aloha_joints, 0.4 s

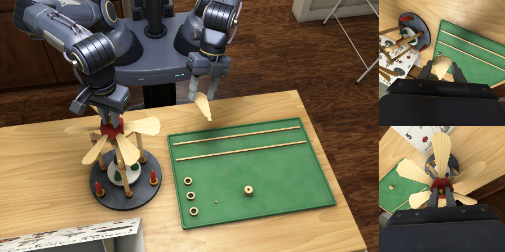R joints 11 46 58 56 -55 104 -118, 560 -166 297, 0 1 -100, -50 -86 -1, 17. L joints -21 13 0 108 -18 42 44, 461 83 234, 36 -25 -90, -17 93 -32, 49. Torso joints 531. Base. Camera 1182 -77 1082, -59 10 -80, 16 99 1
[-0.375, 0.232, 0.008, 1.890, -0.316, 0.728, 0.760, 0.44, 0.189, 0.801, 1.011, 0.985, -0.952, 1.820, -2.064, 0.15, 0.531, 0.000, 0.000, 0.000]

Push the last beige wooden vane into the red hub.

[-0.306, 0.188, 0.113, 1.877, -0.111, 0.773, 0.431, 0.35, 0.189, 0.802, 1.010, 0.986, -0.953, 1.819, -2.063, 0.00, 0.531, 0.000, 0.000, 0.000]
